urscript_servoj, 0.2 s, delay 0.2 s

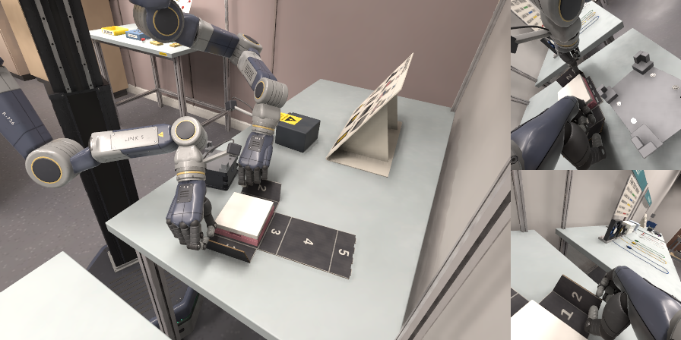R joints -40 37 -20 64 -35 -93 106, 516 95 33, 32 12 -94, 66 -74 13, 8, tips 17 26 107, 20 56 99, 6 44 74, -10 40 66, -22 39 59. L joints 90 66 -103 103 85 -61 -46, 380 297 29, -6 9 -99, -55 83 11, 10, tips 17 -30 104, 18 -66 108, 6 -44 74, -10 -40 66, -21 -39 60. Torso joints 613. Base. Camera 904 -74 527, -65 48 -58, 58 82 3
servoj([-0.6918, 0.6518, -0.3559, 1.1088, -0.6166, -1.6268, 1.8490]) # right
rq_move(233) # right
set_thumb([0.017, 0.026, 0.107]) # right
set_index([0.020, 0.056, 0.099]) # right
set_middle([0.006, 0.044, 0.074]) # right
set_ring([-0.010, 0.040, 0.066]) # right
set_little([-0.022, 0.039, 0.059]) # right
servoj([1.5638, 1.1441, -1.8027, 1.7924, 1.4754, -1.0563, -0.7942]) # left
rq_move(229) # left
set_thumb([0.017, -0.030, 0.104]) # left
set_index([0.018, -0.066, 0.108]) # left
set_middle([0.006, -0.044, 0.074]) # left
set_ring([-0.010, -0.040, 0.066]) # left
set_little([-0.021, -0.039, 0.060]) # left
set_torso([0.613])
set_base([0.000, 0.000, 0.0000])

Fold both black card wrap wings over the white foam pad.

servoj([-0.6129, 0.6337, -0.2890, 1.2109, -0.5042, -1.6132, 1.7339]) # right
rq_move(225) # right
set_index([0.017, 0.063, 0.106]) # right
set_middle([0.006, 0.044, 0.075]) # right
set_little([-0.021, 0.039, 0.059]) # right
servoj([1.7370, 1.1205, -1.7795, 1.7862, 1.6567, -1.0745, -1.0341]) # left
set_thumb([0.017, -0.029, 0.106]) # left
set_index([0.018, -0.066, 0.107]) # left
set_middle([0.006, -0.044, 0.075]) # left
set_ring([-0.009, -0.040, 0.066]) # left
set_base([0.000, 0.000, -0.0009])
